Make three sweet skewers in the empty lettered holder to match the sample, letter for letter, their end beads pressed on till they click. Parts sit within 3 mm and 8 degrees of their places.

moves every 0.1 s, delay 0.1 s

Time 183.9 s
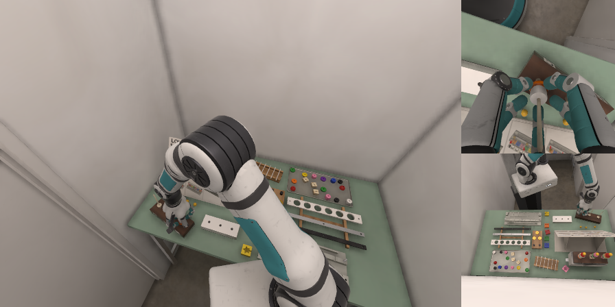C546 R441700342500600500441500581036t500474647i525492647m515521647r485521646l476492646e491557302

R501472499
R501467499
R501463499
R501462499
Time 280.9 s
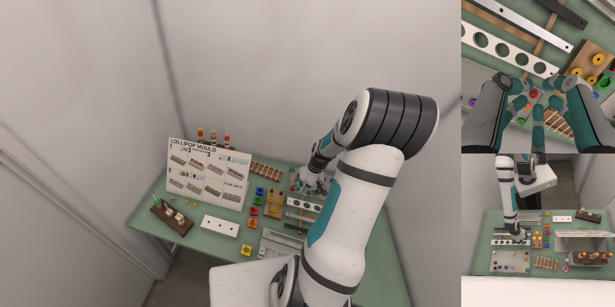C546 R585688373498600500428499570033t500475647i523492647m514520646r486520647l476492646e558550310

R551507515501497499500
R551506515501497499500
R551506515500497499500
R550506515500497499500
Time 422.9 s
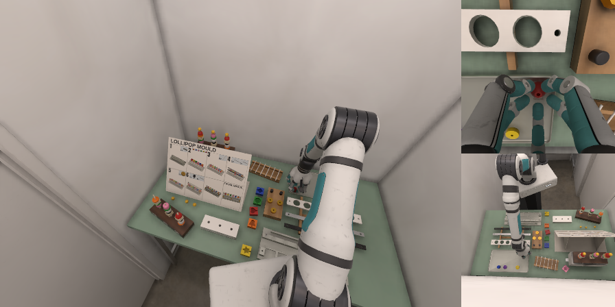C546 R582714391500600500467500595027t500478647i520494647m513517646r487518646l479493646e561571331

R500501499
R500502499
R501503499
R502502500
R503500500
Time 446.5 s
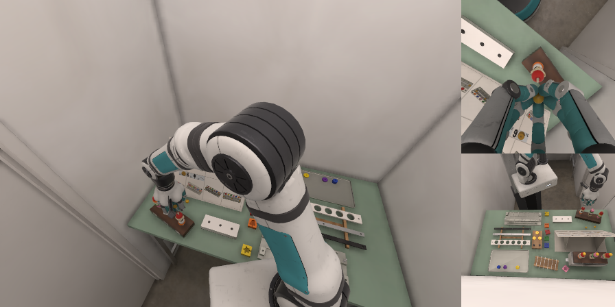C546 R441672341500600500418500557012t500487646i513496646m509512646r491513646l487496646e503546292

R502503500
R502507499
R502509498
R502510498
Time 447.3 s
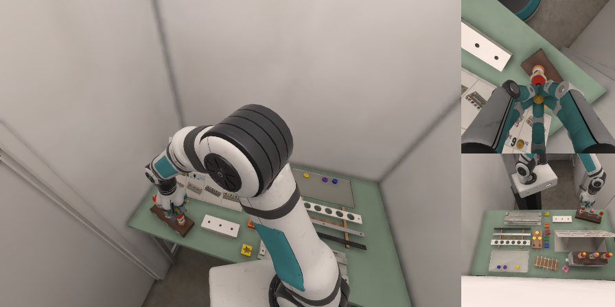C546 R441680341500600500418500557012t500487646i513496646m509512646r491513646l487496646e500548294

R501505499
R502504499
R502503499
R501502499
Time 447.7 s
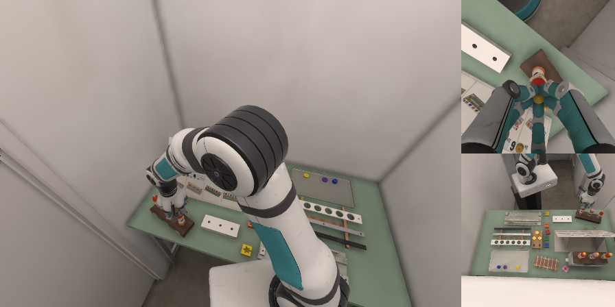C546 R441682341500600500418500557012t500487646i513496646m509512646r491513646l487496646e499549295

hold
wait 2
Rt500515491i479508485m485481484r514482485l521508486
Rt500520487i472510478m481475477r518476478l528510479
R502500499i472510477m480474476r518475477l528510478
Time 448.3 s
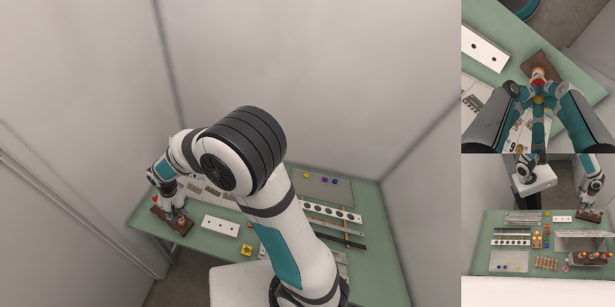C546 R441682341500600500418500557012t500487646i513496646m509512646r491512646l487496646e499549295

R502501499i472510477
R501501499
R501501499
R501502499
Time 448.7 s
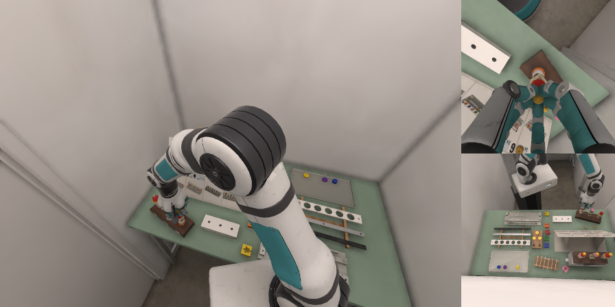C546 R441683341500600500418500557011t500488646i512497645m508512646r491512645l487496646e499549295

R501502499
R501501500
R501501499t500520486i473509478m482474476r520477477l527512478
R502501499
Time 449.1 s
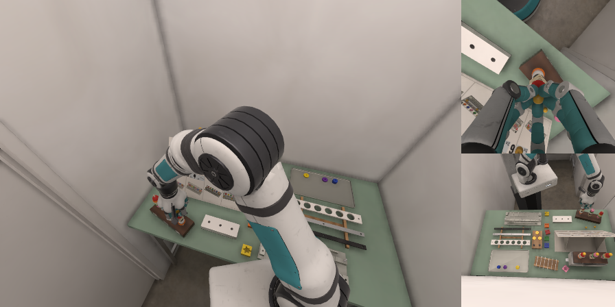C546 R441684341500600500418500557011t500488646i512497645m507512646r490512645l487495646e498550296

hold
hold
R501500499
hold
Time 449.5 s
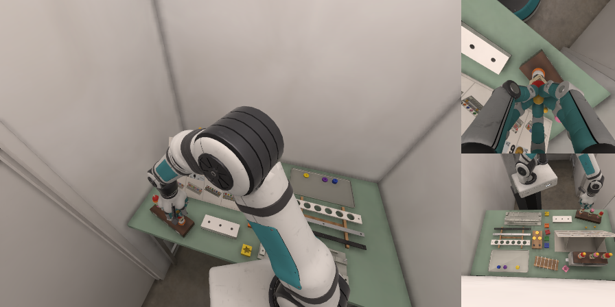C546 R441684341500600500418500557011t500488645i512497645m508512646r491512645l488496646e498550296

hold
R501501499
hold
R501502499
R502503499
R502503499
hold
R501504499
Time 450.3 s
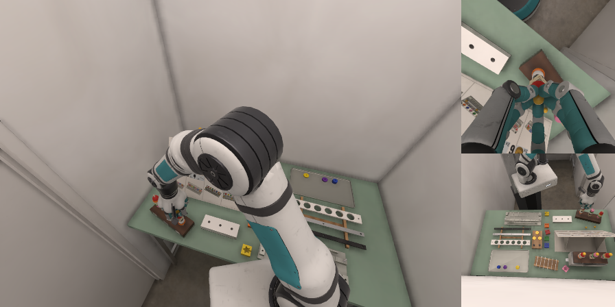C546 R441684341500600500418500557011t500488645i512497645m508512646r491512645l488496645e498550296

hold
hold
Rt500519488i473508480r520477478l526512480
hold
Rt500522485i469510475m478471470r523473472l530513475
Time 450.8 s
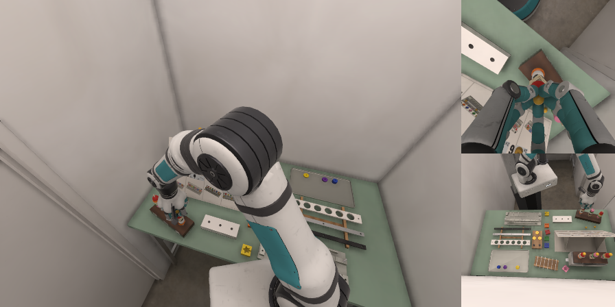C546 R441684341500600500418500557011t500488645i512496645m509512646r491512645l488497645e498550296

Rt500525482i466511470m476469465r524470467l534514470
Rt500526481i466512469m475468464r524470466l535514469
hold
R502504499
R502505499
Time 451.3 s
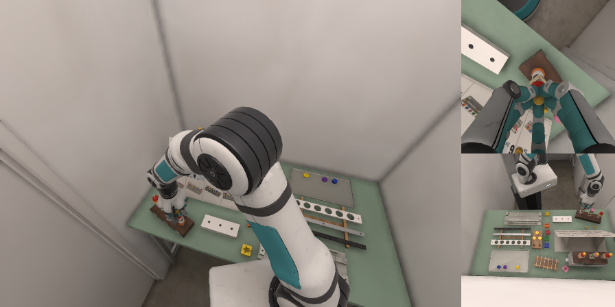C546 R441684341499600500418499557011t500489645i512496645m509511646r492512645l488497645e498550296

R502506499
hold
R503507499
hold
Rt500527479i465512467m476469466r522469468l536510466
R502507499
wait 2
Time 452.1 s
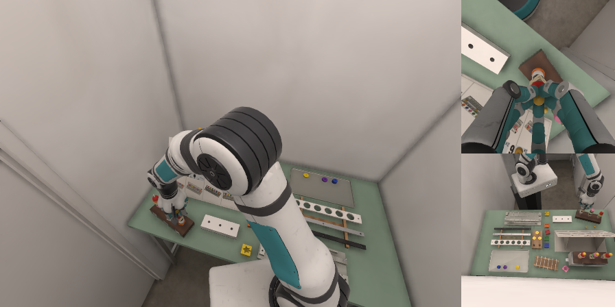C546 R440685342499600500418499557010t500489645i512496645m509511646r492512645l488496645e497550296

hold
hold
R503505499
R503504499
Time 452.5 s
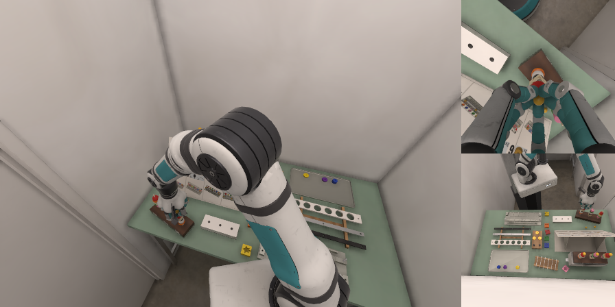C546 R441684342499600500418499557010t500489645i512497645m509511646r492512645l488496645e498550296

R502502499
R502500499
R502498499
R502496499
R502495499i465511468l534515467
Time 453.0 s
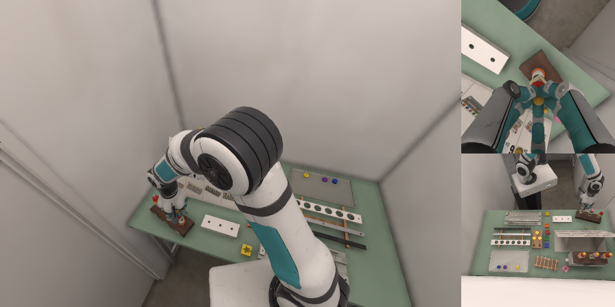C546 R441684341500600500418500557010t500489645i511497645m509511646r491512645l489494645e498549296

hold
R501497499i465510468l533517467
hold
Rm478467465r524470467l533518467
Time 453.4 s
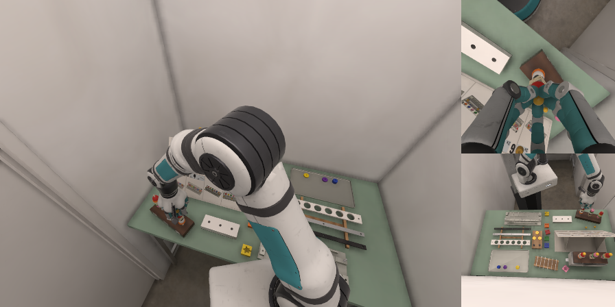C546 R441683341500600500418500557011t500489645i511497644m508512646r490512645l490494645e499549295

hold
hold
hold
Rt500524482i468510472m478470469r522471470l530517471
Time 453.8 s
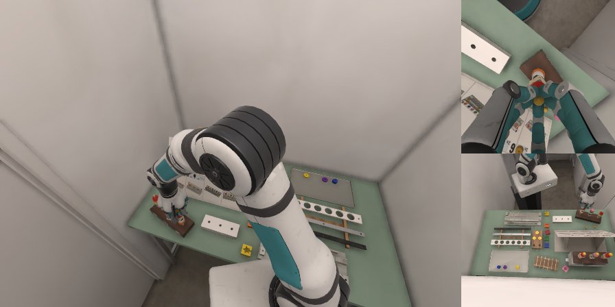C546 R441683341500600500418500557011t500489645i511496645m509511646r492513645l489495645e499549295

R501500499t500519488i474508480m481476478r518476479l524515480
Rt500515490i478507484m483480482r514479483l520513484
R501501499500499500500t500512493i483509488m483485486r508479487l518507488
Rt500510494i486510490m481489488r503479489l516502491
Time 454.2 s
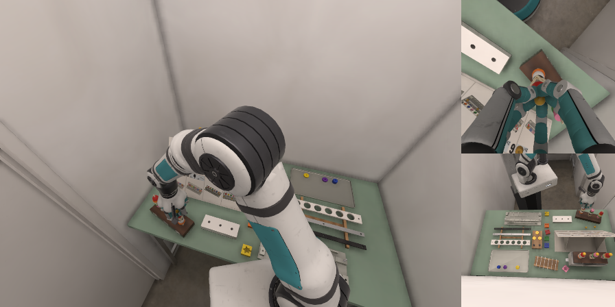C546 R441683341500600500418500557012t500490645i510493644m513508646r497516645l488501644e499549295

R501501500501499500500t500509495i488511491m482491489r502480490l514501492
Rt500508495i489510492m483491490r502482491l513502492
R502500499500499500500i490508493m487490491r505484491l513505492
R502500499t500508495i490504493m491488491r509487491l511509492
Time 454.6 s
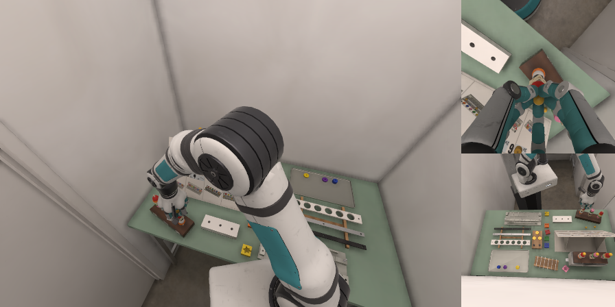C546 R441684341500600501417500556012t500489645i512498645m507513646r488512646l488493646e498550296

R501501499500499500500t500507496i490502495m493487492r511489492l510511493
Rm494487492r511490492l509511493
Ri491501495l509511493
hold
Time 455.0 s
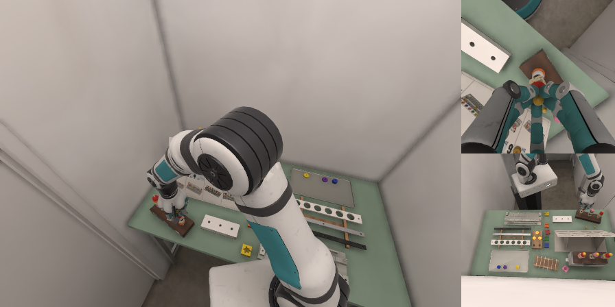C546 R441684341500600500417500555013t500489645i512497645m508513646r489513646l488495646e498550296

Rt500506497m493488493
hold
Rm492489493r509489492l509509494
hold
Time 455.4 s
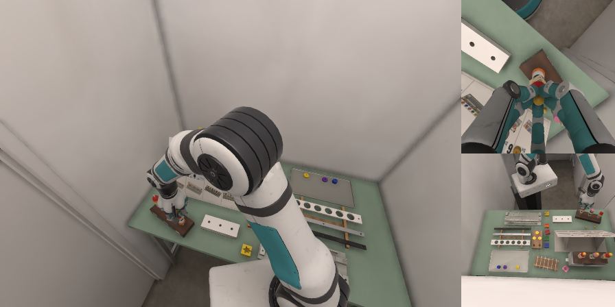C546 R441684341500600500417500555013t500488646i512497645m509512647r490513646l488496646e498550296

hold
Rt500504498i493502497m494492495r506492495l507506496
Rt500501499i498501499m498498499r502497499l502502499
Rt500499500i501500500m500501500r499500500l499500500
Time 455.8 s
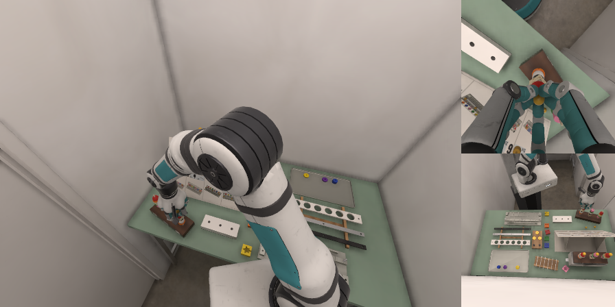C546 R441684341500600500417500555013t500488646i512496646m509513647r490514646l487496646e498550296

hold
Rt500499500i501500500m500501500r499500500
Rt500499500i501500500m501501500r500501500l499500500
Rt500496500i503499500m502503500r498503500l496499500
Rt500492500i508497500m504506499r496506499l492498500
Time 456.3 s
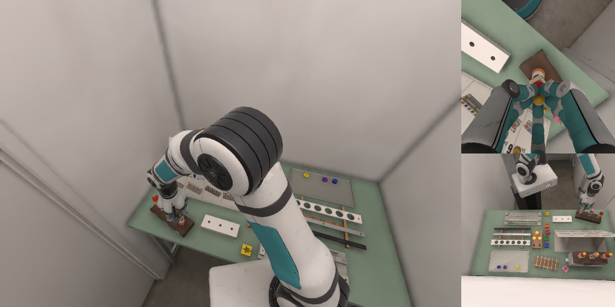C546 R441684341500600500416500555017t500486646i514496646m511515647r489515647l486495646e498550296

Rt500492500m503505499
Rt500494501i506498501m502503500r498503500
Rr500500501
Ri501499501
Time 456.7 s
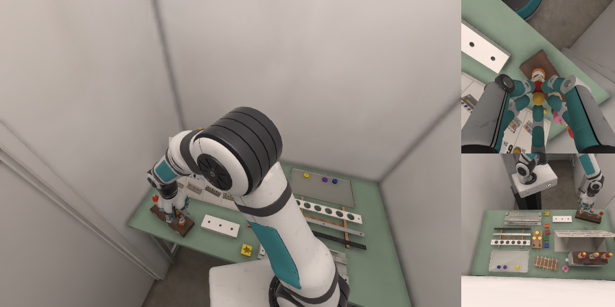C546 R441685341500600500416500555031t500477647i522493646m514519647r486520647l478493646e498550296

Rm500499500
R501496499
R501492499
R501486499
R502482499
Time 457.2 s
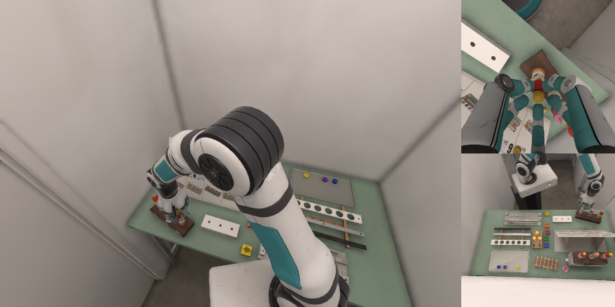C546 R441683341500600500416500555030t500477647i522493647m514519647r486519647l478493646e499549295

R501483500
R501487500
hold
R501497499
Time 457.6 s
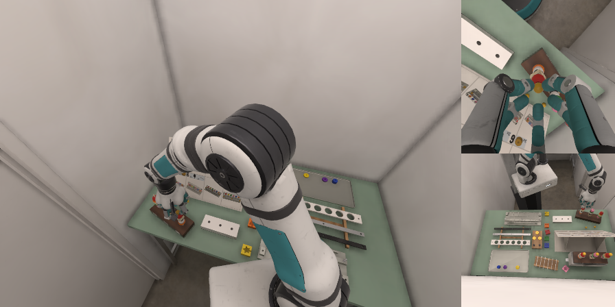C546 R441676341500600500416500555030t500477647i522493647m514519647r486519647l478493646e502547293

hold
hold
R501499502t500502500i498501500m499498500r502498500l501500501
R501498506t500502499i498501499m498498499r502497499l501500500
R501497512501500500500t500505498i493502497m495494497r505493497l506502498
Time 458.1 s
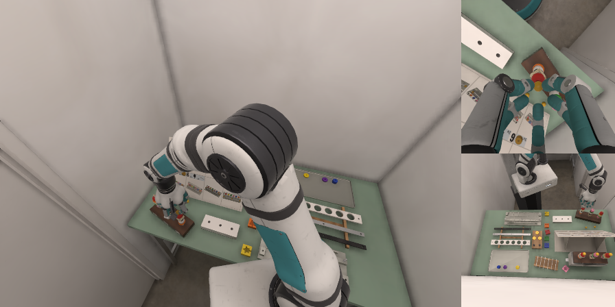C546 R441676342500600500416500555028t500478647i521493647m513518647r487518647l478493647e502547294

R500496517t500501500i499500500m499499500r500499500l502501500
R499496524502501500500t500502500i497501499m498497499r502497499l504501499
R498497531t500499501i502499501m502502501r498502501l499500501
R499499536502501499500
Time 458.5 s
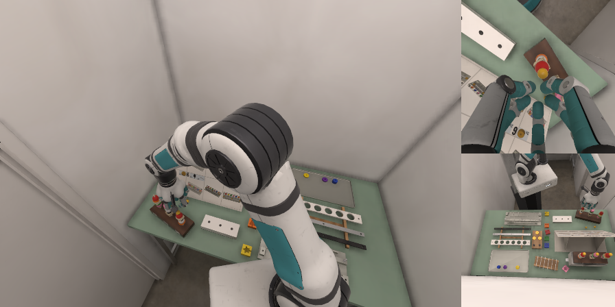C546 R441675351500600502417499556021t500481646i518494646m511515646r489515646l482494646e500550298

R499503540503501499500m501502501
R501512539503501499500i501500501
R502521535503501499500t500499500
R502530527503501500500
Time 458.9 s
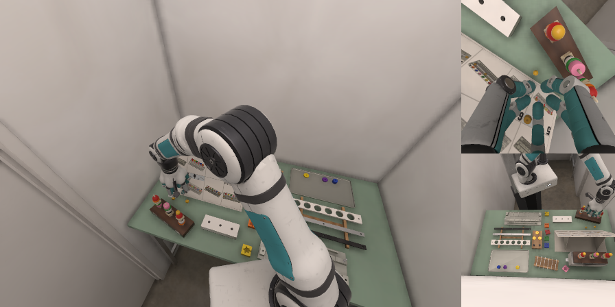C546 R440679368502600505418499557024t500480646i520493646m512517646r488516646l481494646e496557307

R501537518503501500500
R501539508
R500538501
R500534498
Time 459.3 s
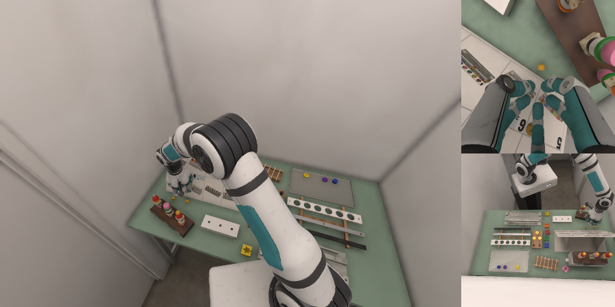C546 R440695375503600507418498558025t500479646i520494647m512517646r488516646l481494646e491566314

R500531498
R501526498
R501522498
R501517498
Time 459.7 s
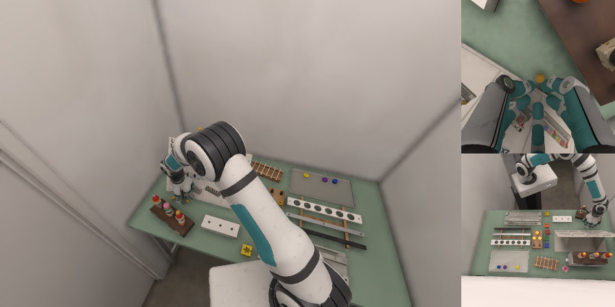C546 R440708374503600508418498558025t500479646i520494647m512517646r488516646l481494646e487573318

R500513498
R501509499
R501505499
R501502499
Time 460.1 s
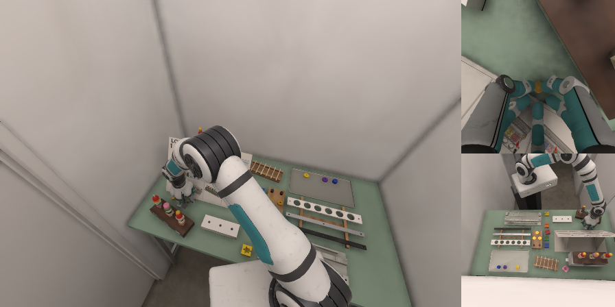C546 R440714374503600508418498558025t500479646i520494647m512517646r488516646l481494646e486576319

hold
hold
R501500499
R501501499
R501504499
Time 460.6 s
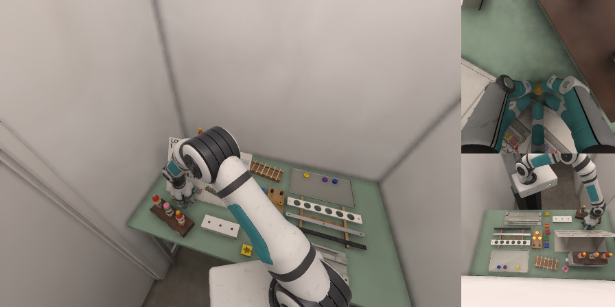C546 R440714374503600508418498558025t500479646i520494647m512517646r488516646l481494646e486576319

R501505499
R501505499
R501504499
R501503499
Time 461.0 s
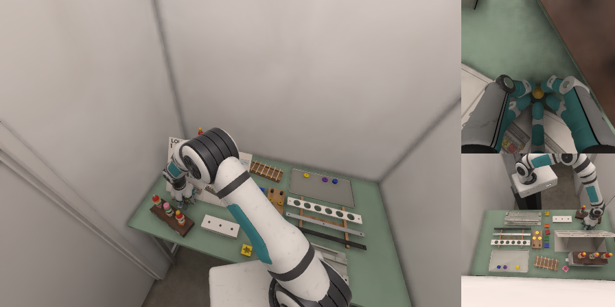C546 R440717374503600508418498558025t500479646i520494647m512517646r488516646l481494646e485578320

R501501499
R501500499
hold
hold
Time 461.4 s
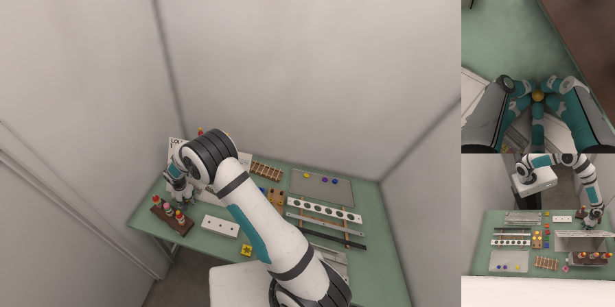C546 R440718374503600508418498558025t500479646i520494647m512517646r488516646l481494646e485578320

hold
Rt500503500i497501500m498497500r502498500l503501500
Rt500505500i495502500m497496500r503496500l504501500
R502499499l504501500
Rt500505500i495502500m497496500r503496500l505501500
Rt500505500i495502500m497496500r503496500l505501500
